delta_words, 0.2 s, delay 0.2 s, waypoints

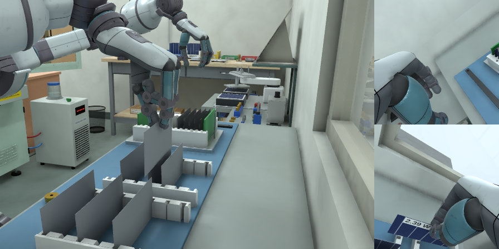R -49 157 589, 10 99 -4, 88 -11 -46, 0, tips 21 50 153, 25 66 155, 9 54 81. L 30 125 1342, -1 100 0, -94 -1 34, 41, tips 22 -27 153, 30 -89 155, 6 -88 155. Base. Camera 351, 0 27 96, 100 -2 0

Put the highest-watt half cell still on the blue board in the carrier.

R right 3 down 1 away 106 tipaway 0 open 1t501508497i501491497m500501497 L down 1 cw 1 open 1t500501500i500499500m500499500 B500500500
